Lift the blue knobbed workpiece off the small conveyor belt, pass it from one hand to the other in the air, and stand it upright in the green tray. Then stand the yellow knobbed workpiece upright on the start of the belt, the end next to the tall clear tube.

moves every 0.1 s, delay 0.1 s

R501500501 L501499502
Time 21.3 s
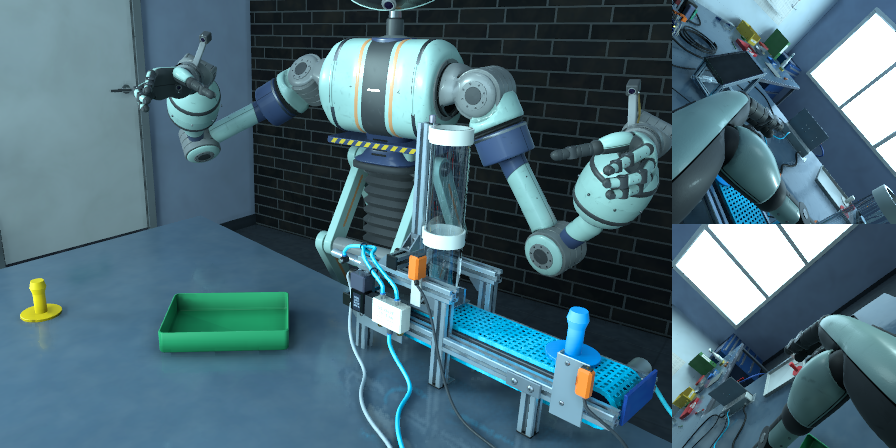C517 R429526526551525418416496446096t515488623i521606624m504606625r487607622e412567643 L588541454405518476475497597096t515512623i521394624m504394625r487393622e614600537

R501499502 Lm500502500
Li498500500m500519499r500511501
Li496500500m500544485r500542494
Li495500500m502556462r502564467
Lm502542456r503552448
Li498500500m502519468r503525455
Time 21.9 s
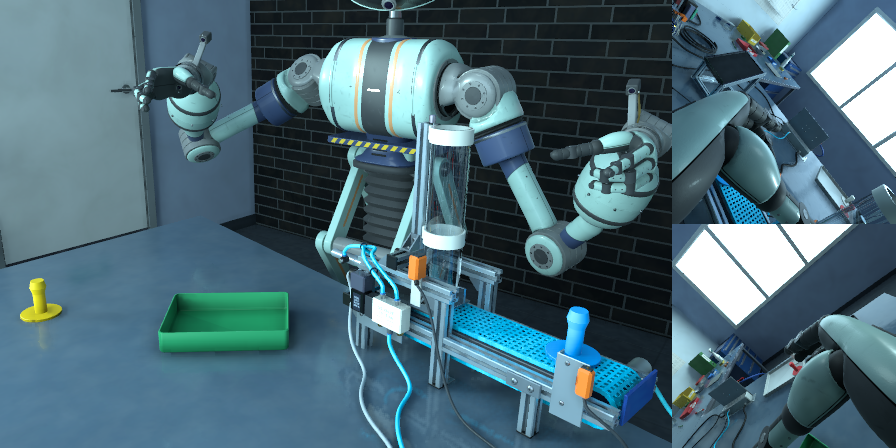C517 R429525526551525418416496446096t515488623i521606624m504606625r487607622e412567644 L588541454405518476475496597073t515512623i516395624m505452592r489456592e614600537

Lr501503475
Lm500502493r500500492
Lm500500495r500500496
Rm500498500
Ri498500500m500481499r500489501
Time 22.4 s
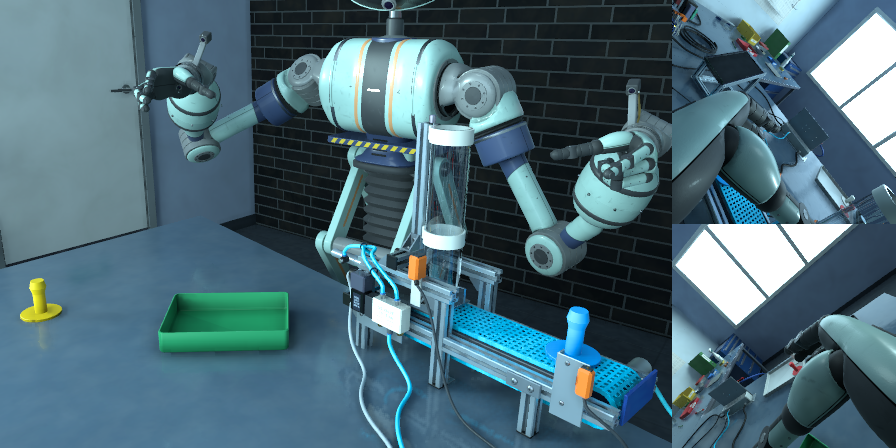C517 R429525526551525418416496446096t515488623i521606624m504606625r487607622e412567644 L588541454405518476475497597072t515512623i516395624m506456575r490460567e614600537

Ri496500500m500456485r500458494 L501500501
Ri495500500m502444462r502436467
Rm502458456r503448447
Ri498500500m502481468r502476456
Rr501496478
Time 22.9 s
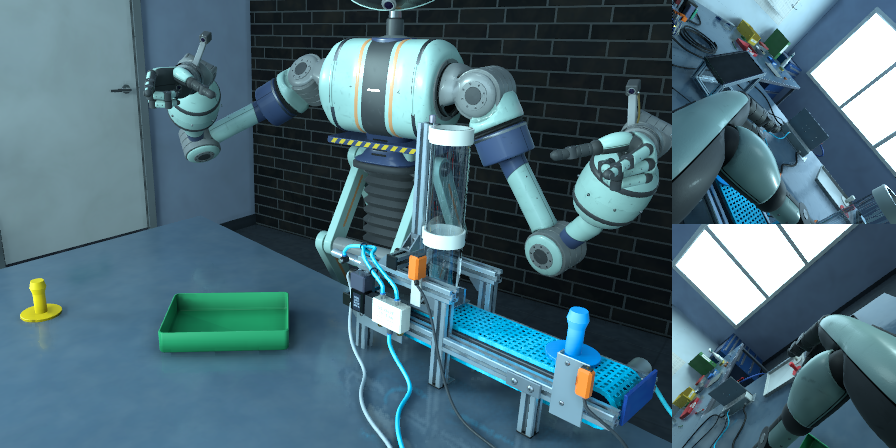C517 R429525526551525418416496446071t515488623i516604624m506544582r490540575e412567644 L588541454405518476475497597072t515512623i516395624m506456574r490460566e614600537

Rm500498493r500499493
R501499501i499500500m500500495r500500495
R506495497500498501500t500503501i499496501 L502503495500501499500t500496501i500503501
R514489490502496502500t500507501i500493501 L504510487500503496500t500493502i499507502
R523483481504493503500t500510501i500490501 L506516478499506493500t500490501i500510501
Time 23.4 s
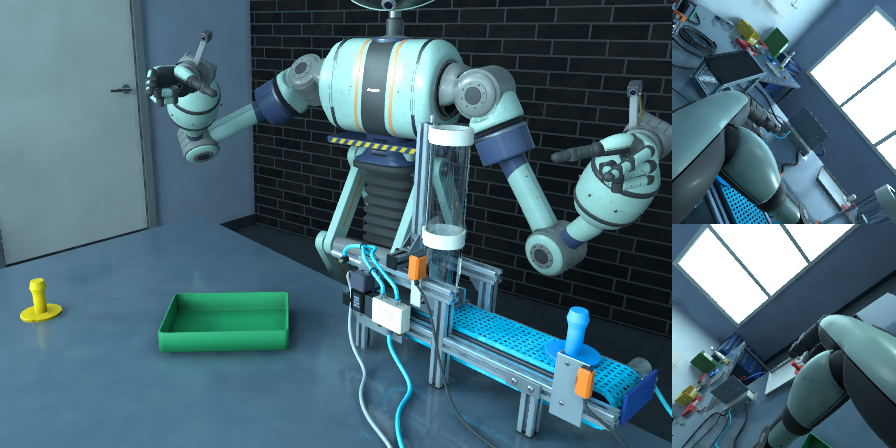C517 R432523524553526420418495444067t515491624i515601625m506544574r490540566e411565639 L588543451405521478477497597067t515509624i515397625m506456574r490460566e615599536

R530478474505489505500t500511500i500490500 L508520472499508491500t500489501i500511501
R533475472506487507500t500510500i500490500 L509521470500509489500t500489500i500510500
R533475473507486508500t500510500i500494500 L509520470500509487500t500490500i500510500
R533475474507485508500t500506500i500494500 L508518471499510487500t500492500i500504500
R532475475507485507500t500502500i500498500 L508517472499510487500t500497500i500503500
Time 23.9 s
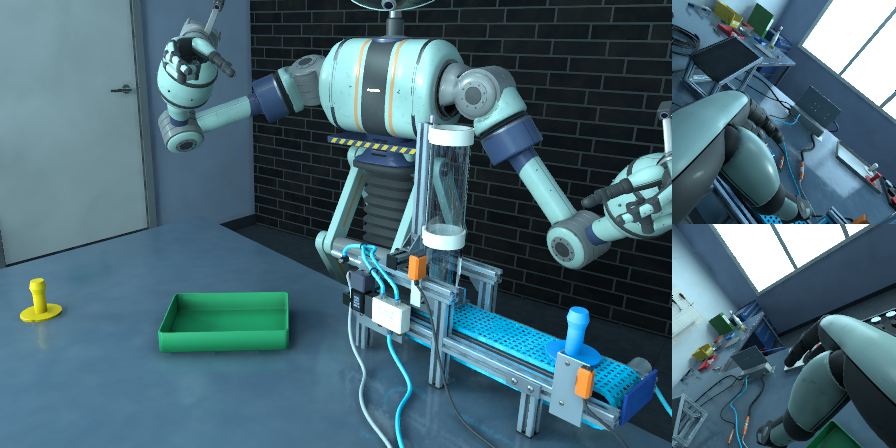C517 R449512509566543438434493425045t515506624i515588625m506544574r490540566e407551612 L592555436409541495495501600043t515493625i515414626m506456574r490460566e623589526

R532476474507485507500t500511500i500488500m500500499r500500499 L508518472499510487500t500502500i499500500
R532476473507485507500t500502500i500498500m501500500 L507519471499509487500t500492500i500510500m500500499r500500498
R532476474506485507500t500507500i500493500e518471450 L505520472499509488500t500501500i500501500m501500500r500500499
R532477475506486507500t500497500i500504500 L504521474499508489500t500500499i501501500
R530479477505489506500r500500501 L501522478500506491500t500502499i500497499m500500501r500500501
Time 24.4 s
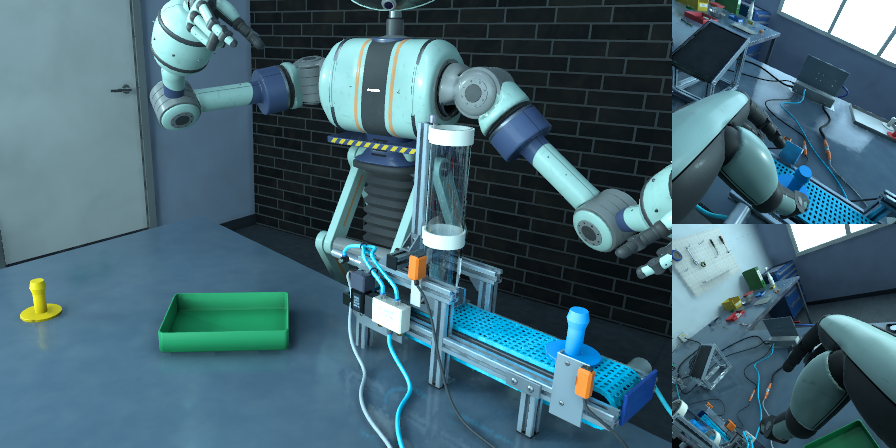C517 R467500495573559466459497409035t515512624i515580625m507544574r490540566e415532586 L596567420421561510514501599039t515491625i515417626m507456574r490460565e628575513

R526481481504492504500m499500500 L497521483500504493500i500499500
R521485485503494503500 L494517490499502496500
R516488489501496502500 L491513497
R510493494500498501500 L492508501
R504497499500499500500
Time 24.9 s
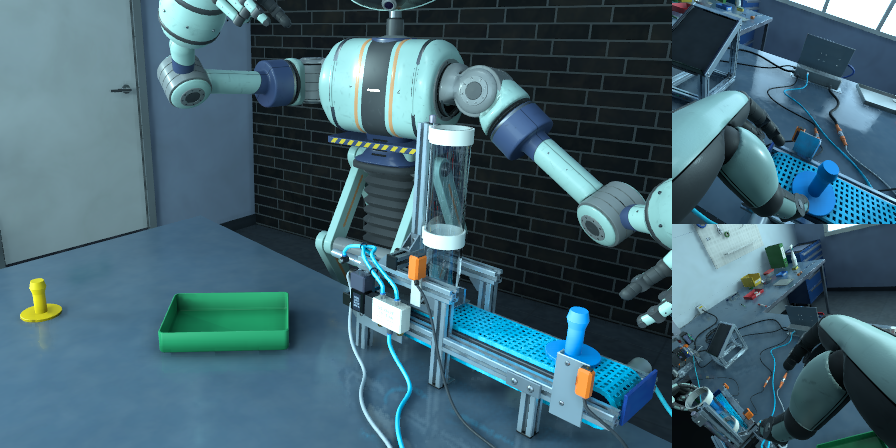C517 R477493488573564477470500405040t515509624i515584625m506544574r490540566e423521575 L593577414426566514518500598040t515491624i515416626m506456575r490460566e626574510

hold
hold
hold
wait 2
R502498503 L501499504
hold
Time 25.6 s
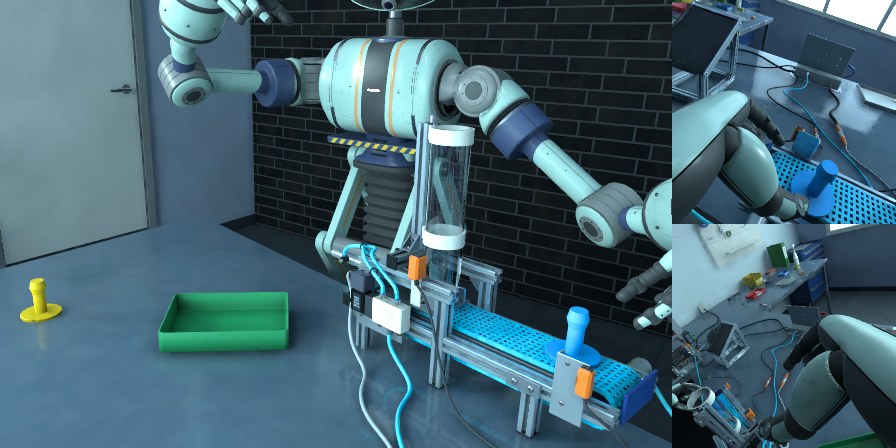C517 R477493487573564477470500405040t515509624i515584625m506544574r490540566e423521575 L593577415426566513518500598040t515491624i515416626m506456575r490460566e627574510

hold
hold
L499501502t500499500i500499499
L492507503t500496500i500503499
L484515504t500492501i500506500
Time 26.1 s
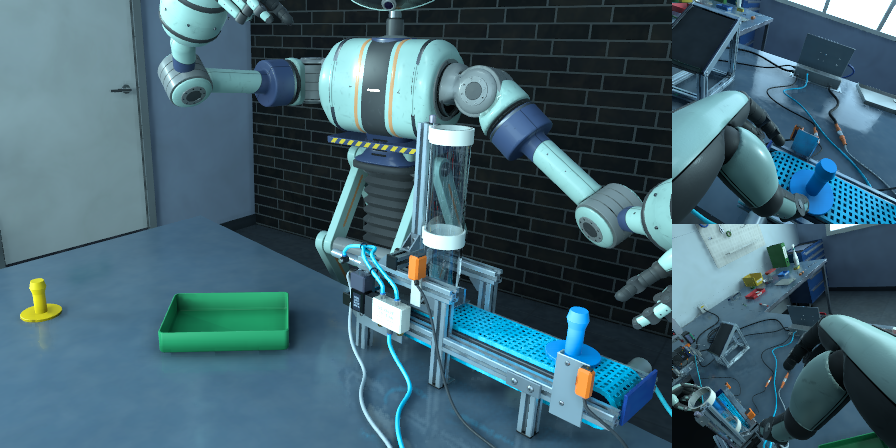C517 R477493488573564477470500405040t515509624i515584625m506544574r490540566e423521575 L592578415426566513518500598039t515490624i515416625m506456575r490460566e626575511

L479520505t500490500i500509500
L478520504t500499500i500501500
L480517504t500497500i500505500m500500499r500500499
L484513504t500501500i500501500r499500500
L488511504t500497500i500505500r499500500
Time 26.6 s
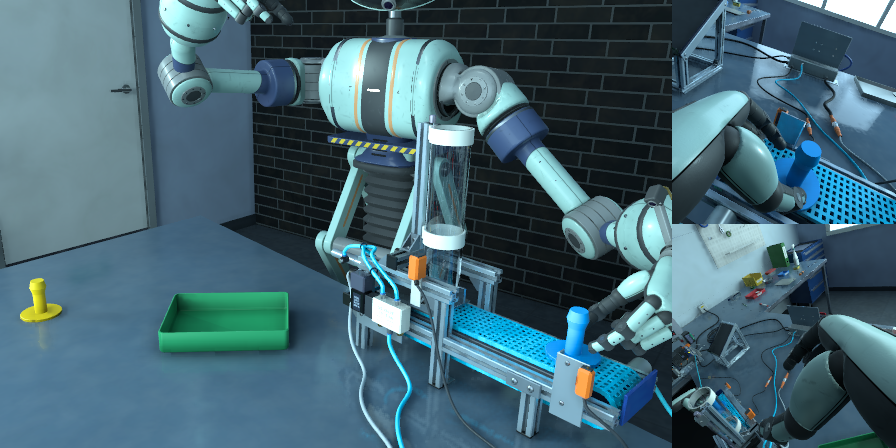C517 R477493488573564477470500405040t515509624i515584625m506544574r490540566e423521575 L580588416426566513518500598028t515483624i515424625m506456574r490460566e621582513

L492507504t500496500i500504500r500500501
L496503503r501500500
Lt499500500i499500500
Lt499500500i499500500
Lt500495499i500505499r500500499
Lt500499500i500501500m500500501r499500500
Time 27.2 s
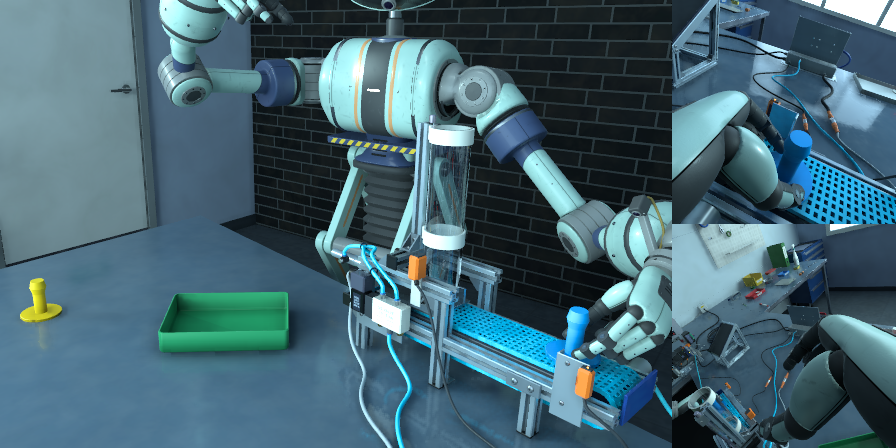C517 R477493488573564477470500405040t515509624i515584625m506544574r490540566e423521575 L578590417426566513518500598023t515480624i515427625m506456574r490460566e620583514

Lt500496500i500504500
Lt500496500i500503500r500500501
Li500504500
Lt500496500i500504500
Lt500497500i500504500
Lt500497500i500504500
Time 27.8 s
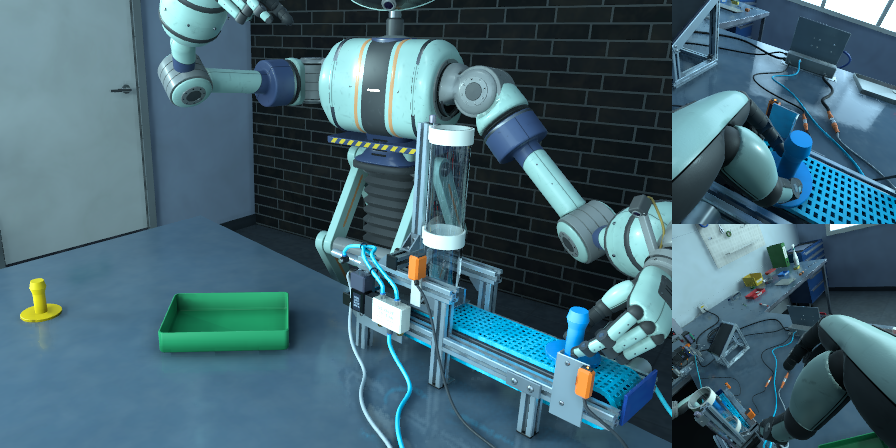C517 R477493488573564477470500405040t515509624i515584625m506544574r490540566e423521575 L578590417426566513518500598014t515473624i515433625m506457574r490460566e620583514

Lt500496500i500504500
Lt500496500i500504500
Lt500496500i500504500
Lt500496500i501504500
Lt500498499i500502499
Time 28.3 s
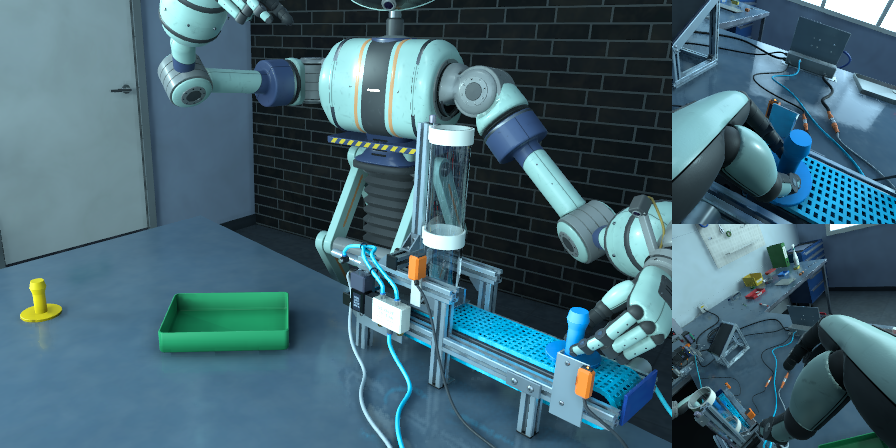C517 R477493488573564477470500405040t515509624i515584625m506544574r490540566e423521575 L578590417426566513518500598007t515469625i516438626m506456575r490460566e620583514

Lt500494498i501506498m500500498r500500498
Lt501490497i502510497m500500497r500500497
hold
Lt501489497i501510497m500500497r500500497
Li501511497m500500497r500500497
Lm500500497
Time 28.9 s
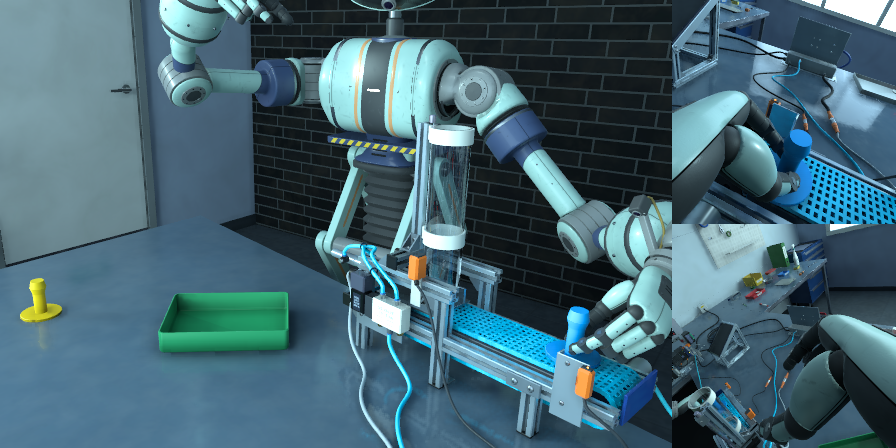C517 R477493488573564477470500405040t515509624i515584625m506544574r490540566e423521575 L578590417426566513518500598005t515468624i516439625m506456571r490460563e620583514

Lm500500497r500500497
hold
L500497502m500500497r500499497
L500487503
L501475504m500500497r500499498
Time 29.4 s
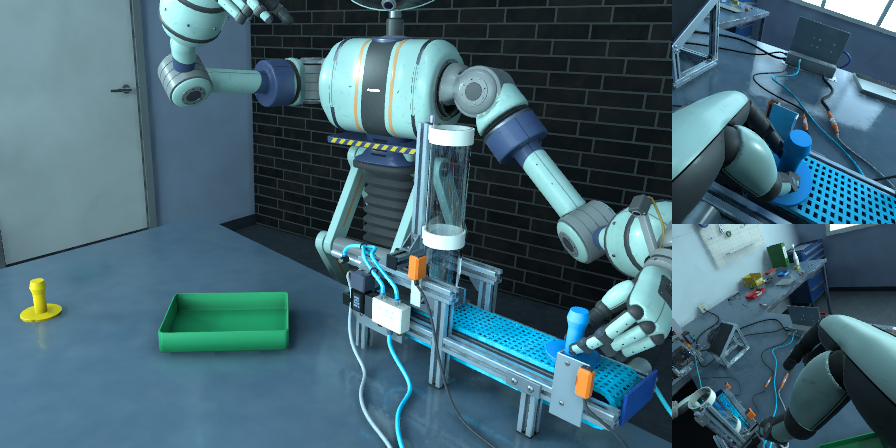C517 R477493488573564477470500405040t515509624i515584625m506544574r490540566e423521575 L578589417426566513518500598006t515468624i516439625m506456567r490459558e621583514

L500463505500501500500
L498455506500502500500m500500497r500499499
L496450508500503500500
L494450509500504501500
L492450510500504501500m500499499r499499499
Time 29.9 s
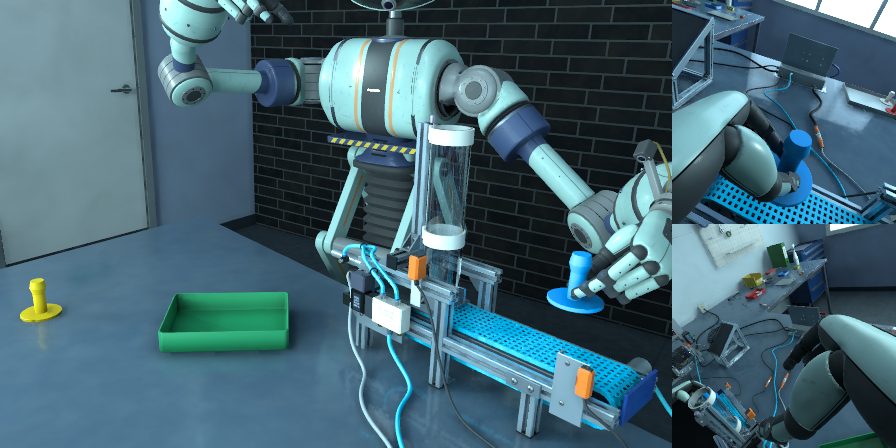C517 R477493488573564477470500405040t515509624i515584625m506544574r490540566e423521575 L576566420427566516521500598006t515468624i516439625m507456563r490458557e624574508

L490450511500504500500
L488450512500504500500
L486451513500505501500
L483453513500505501500
L481454514500505500500
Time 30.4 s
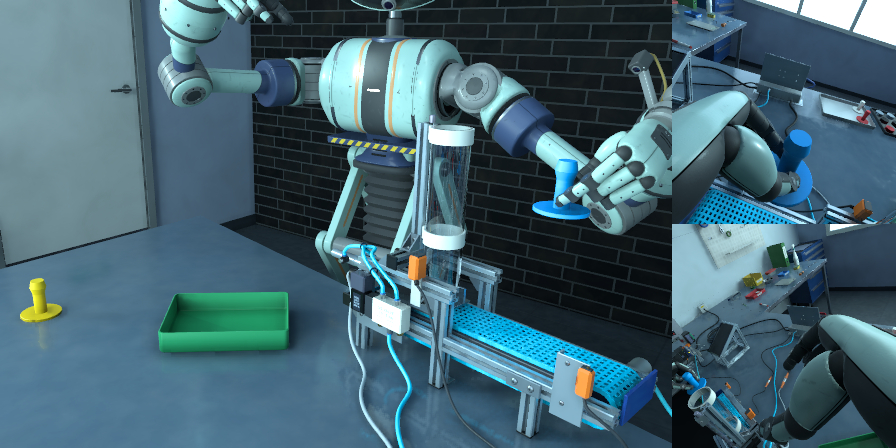C517 R477493488573564477470500405040t515509624i515584625m506544574r490540566e423521575 L569540425428566522529500596006t515468624i516439625m507455562r489457556e625561500

L478456516500505500500
L476458517500504501500
L473461518500504501500
L470464520500505501500
L467468522500505501500
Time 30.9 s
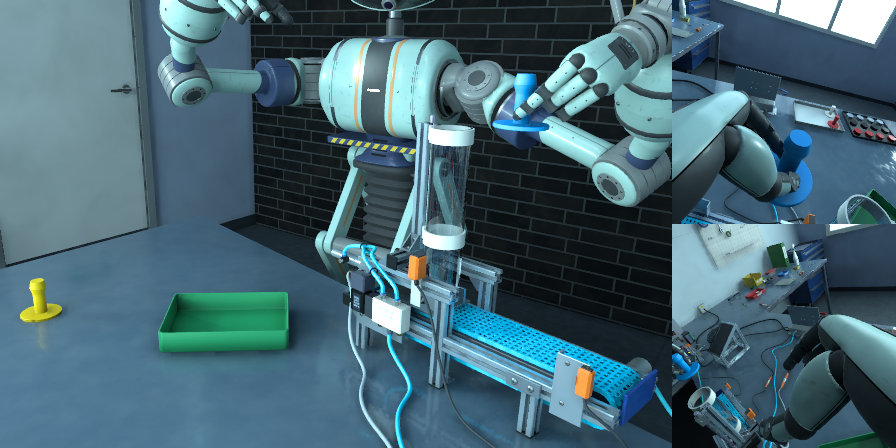C517 R477493488573564477470500405040t515509624i515584625m506544574r490540566e423521575 L555516433430566528537500593006t515468624i516439625m507455562r489457556e622546491

L464473524500504501500
L461478525500504501500
L459483527500504501500
L459490529500504501500t502489497e464501486
L460496531500504501500e464505488
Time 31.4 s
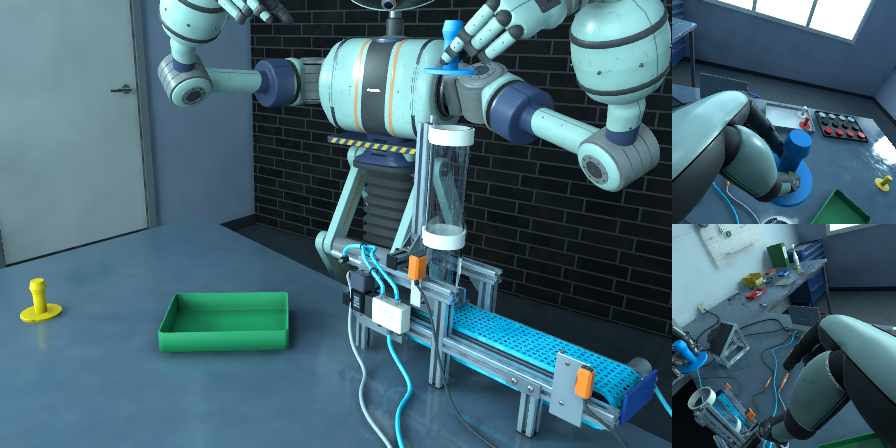C517 R477493488573564477470500405040t515509624i515584625m506544574r490540566e423521575 L533504446433566534545500589006t515468624i516439625m507455562r489457556e610542484

L462502532500504501500
L463506534500504501500
L465509536500504501500
L467511537500504500500
L471510536500503500500
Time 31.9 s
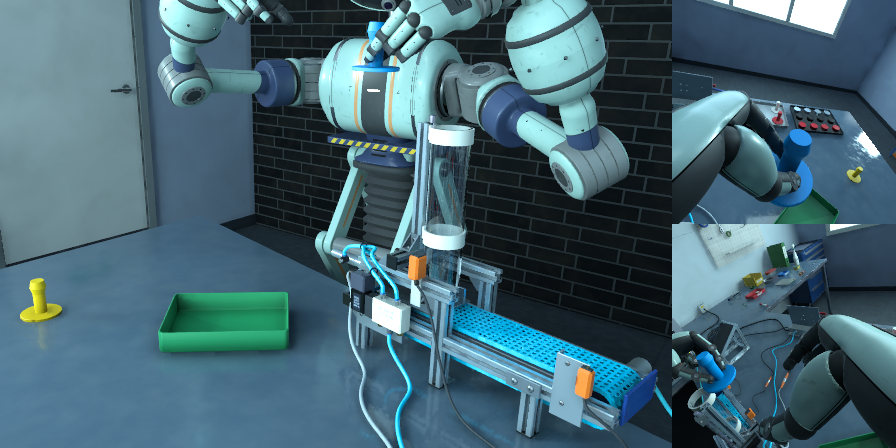C517 R477493488573564477470500405040t515509624i515584625m506544574r490540566e423521575 L511507464435566539552500586006t516468624i516439625m507455562r489457556e598546481

L475506535500502501500
L479501531500502501500
L483496526500502500500
L487492519500502500500
L490491514
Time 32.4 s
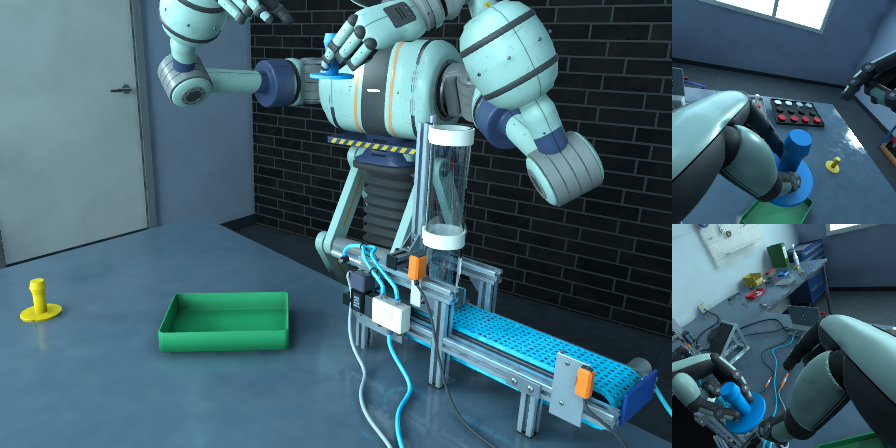C517 R477493488573564477470500405040t515509624i515584625m506544574r490540566e423521575 L498509479437566541555500584006t516468624i516439625m507455562r489457556e589545479

L495494508
L500497503
hold
hold
hold
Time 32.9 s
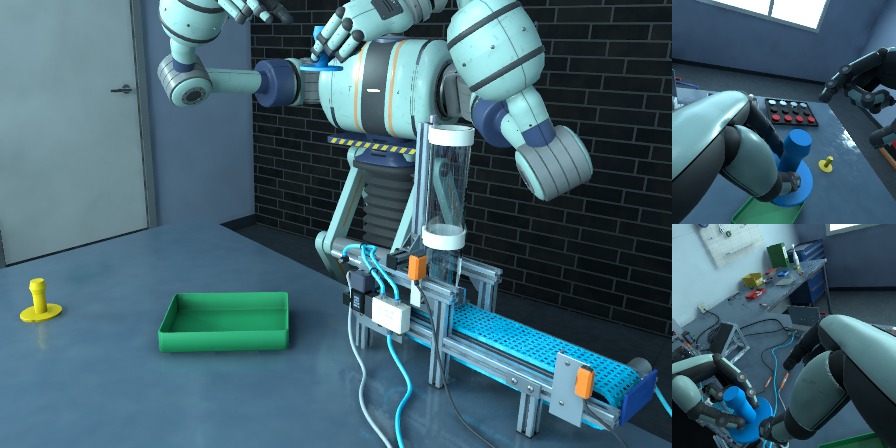C517 R477493488573564477470500405040t515509624i515584625m506544574r490540566e423521575 L496507482437566542555500583006t516468624i516439625m507455562r489457556e587544479

hold
R512502499t500504500i500496500
R523506497t500506500i500495500
R528508495i500495500e507498492
R528508495t500504500i500495500e505497495
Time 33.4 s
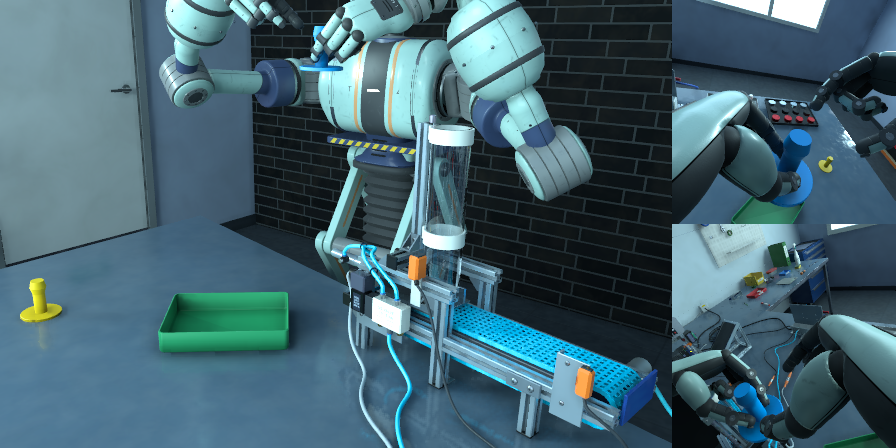C517 R485496486573564477470500405033t515514624i515580625m506544574r490540566e425521573 L496507482437566542555500583006t516468624i516439625m507455562r489457556e587544479

R524507496t500503500i500495500
R519507497t500503500
R514505498t500504500i500497500
R511504498i500496500r500500499
Rt500501500i500499500
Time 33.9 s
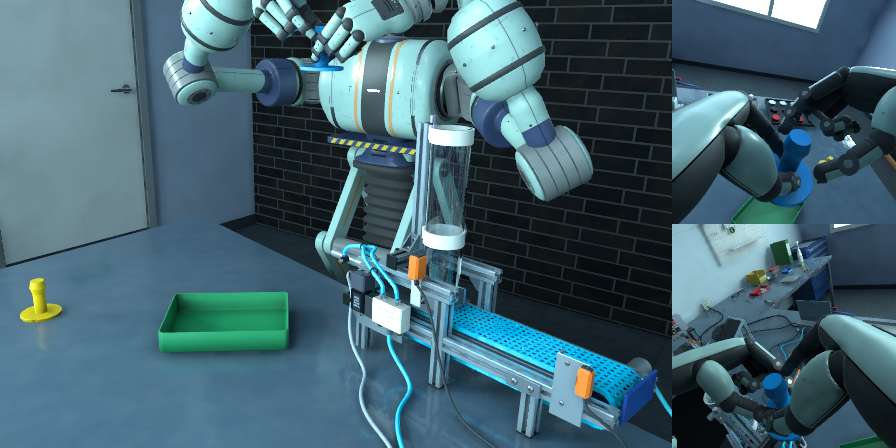C517 R494499484573564477470500405025t515519624i515574625m506544574r490540566e427520570 L496507482437566542555500583006t516468624i516439625m507455562r489457556e587544479

Rt500501500i500499500
Ri500499500
Rt500505500i500496500
Rr500500501
Rt500505500i500495500
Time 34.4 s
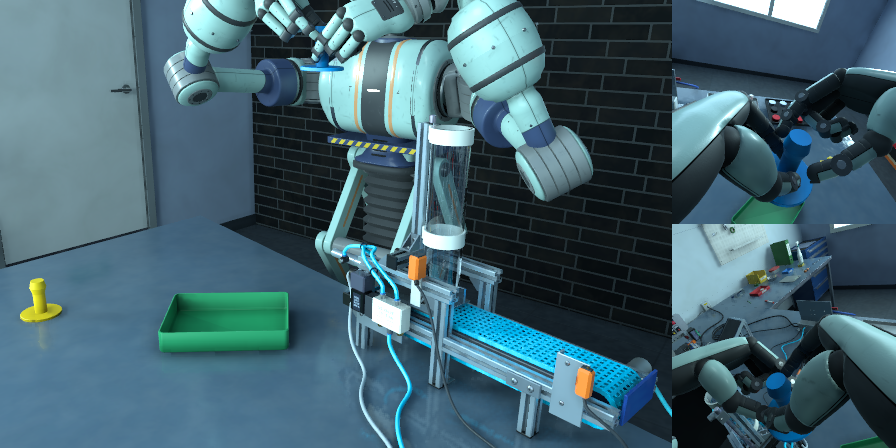C517 R494499484573564477470500405020t515522624i515571625m506544574r490540566e428520570 L496507482437566542555500583006t516468624i516439625m507455562r489457556e587544479

Rt500505500i500495500
hold
Rt500504500i500495500
Rt500505500i500495500
Ri500495500
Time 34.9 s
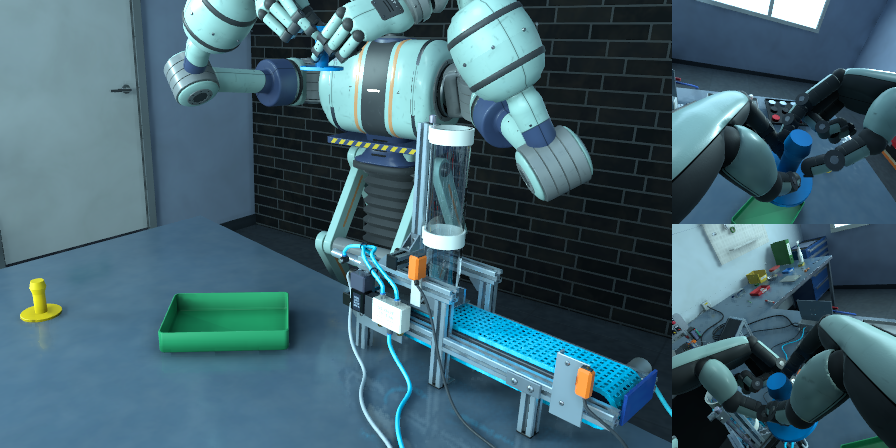C517 R494499484573564477470500405011t515528625i515566626m506544574r490540566e428521570 L496507482437566542555500583006t516468624i516439625m507455562r489457556e587544479

Rt500505500i499500500
Rt500503499i500496499r500500499
Rt500507498i501491498m500500498r500500498
Rt500510497i502486496m500500497r500500497
Rm500500497r500500497
